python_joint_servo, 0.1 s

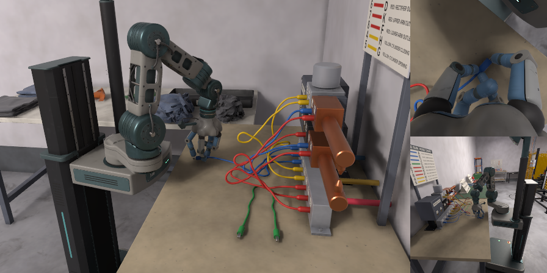R joints 33 -93 2 134 -5 46 -25, 313 146 34, -7 0 -100, 4 100 0, 3, tips 0 -12 158, 49 0 157, 0 10 156, 23 0 98. Torso joints 555. Base. Camera 758 -962 601, -35 86 -38, 93 36 -2
arm.servo_j([0.578, -1.620, 0.041, 2.337, -0.083, 0.795, -0.436])
arm.gripper.move(0.003)
arm.move_thumb(0.000, -0.012, 0.158)
arm.move_index(0.049, 0.000, 0.157)
arm.move_middle(0.000, 0.010, 0.156)
arm.move_ring(0.023, 0.000, 0.098)
torso.move(0.555)
base.move(0.000, 0.000, 0.000)

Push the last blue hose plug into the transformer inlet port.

arm.servo_j([0.519, -1.611, 0.082, 2.284, -0.118, 0.787, -0.169])
arm.gripper.move(0.000)
arm.move_thumb(0.000, 0.001, 0.152)
arm.move_index(0.046, 0.000, 0.157)
arm.move_middle(0.000, -0.006, 0.146)
arm.move_ring(0.023, 0.000, 0.099)
